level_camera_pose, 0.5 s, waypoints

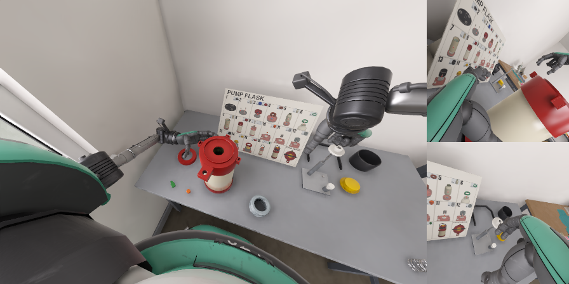R 286 319 238, 0 100 1, 87 -1 50, 70, tips 15 4 125, 23 89 126, 6 88 125, -10 40 66, -22 39 60. L -55 489 350, 61 -1 -80, -80 1 -61, 96, tips 15 36 106, 21 -130 107, 4 -130 108, -13 -130 105, -30 -123 85. Base. Head 19 48. Camera 1344, -2 79 61, 100 2 0
R571580310500600501587499550070t500500500i500500500m500500500r500500500l500500500 L486622337561499420420501439096t500500500i500500500m500500500r500500500l500500500 B500500500 E500500

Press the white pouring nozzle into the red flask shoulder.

R604581306500600501588499547053t500509500i500491500m500490500r501500499 Ll500498497
